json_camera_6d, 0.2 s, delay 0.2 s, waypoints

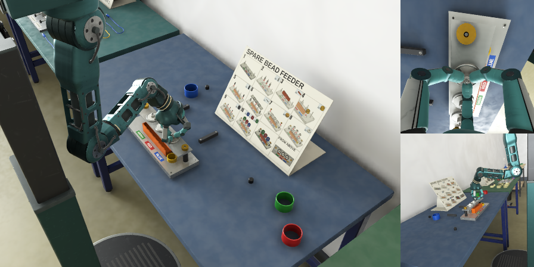R -101 16 1439, 1 73 69, -98 15 -13, 11, tips 0 -15 136, 11 7 136, -11 6 136. Base. Camera 1078, -1 -73 -69
{"arm": {"position": [-0.101, 0.016, 1.439], "rotation": [0.197, 0.672, -0.714, -0.980, 0.145, -0.135], "gripper": 0.011, "thumb": [0.000, -0.015, 0.136], "index": [0.011, 0.007, 0.136], "middle": [-0.011, 0.006, 0.136]}, "base": [0.000, 0.000, 0.000]}

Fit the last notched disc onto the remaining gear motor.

{"arm": {"position": [-0.100, 0.014, 1.439], "rotation": [-0.534, 0.585, -0.611, -0.846, -0.355, 0.398], "gripper": 0.000, "thumb": [0.000, -0.010, 0.133], "index": [0.003, 0.002, 0.130], "middle": [-0.004, 0.001, 0.130]}, "base": [0.000, 0.000, 0.000]}
